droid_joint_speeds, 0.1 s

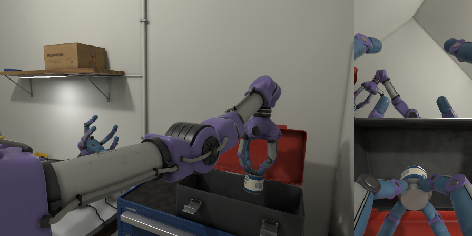R joints 82 23 29 69 -155 6, 723 -540 1154, -6 3 -100, 79 62 -3, 37, tips 0 -25 178, 28 0 179, 0 32 178, -29 1 179. L joints 66 4 2 -85 131 -144, 777 151 1225, 11 -60 79, 7 80 60, 136, tips 0 77 179, 78 0 179, 0 -78 179, -78 0 179. Camera -38 -531 1433, 92 35 -15, 36 -93 1

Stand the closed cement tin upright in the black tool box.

[-0.70, 0.26, 0.78, 0.21, 0.12, -0.12, 0.89, -0.010, -0.011, 0.005, -0.001, 0.011, -0.010, -0.017, -0.009, -0.010, -0.004, -0.014, 0.005, -0.01, 0.00, 0.02, 0.01, -0.01, 0.02, 0.31, 0.000, 0.000, 0.000, 0.000, 0.000, 0.000, 0.000, 0.000, 0.000, 0.000, 0.000, 0.000]
